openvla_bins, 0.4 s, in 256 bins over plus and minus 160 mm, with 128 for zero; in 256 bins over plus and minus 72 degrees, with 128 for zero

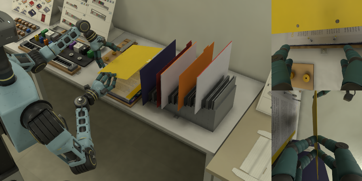R -116 -73 1692, 60 -64 49, -32 -74 -59, 0, tips 18 -5 130, 19 5 130, -19 6 130, -19 -5 130. L -146 -180 1877, 58 69 43, -58 72 -38, 112, tips 19 66 131, 19 -66 131, -19 -66 131, -19 66 131. Base. Camera 1211, -7 -74 -67

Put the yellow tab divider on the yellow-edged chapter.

128 148 149 139 118 136 0 128 128 128 128 128 127 128 128 128 128 128 128 128 128 128 128 128 128 255 128 128 128 128 128 128 128 128 128 128 128 128 128 128 128
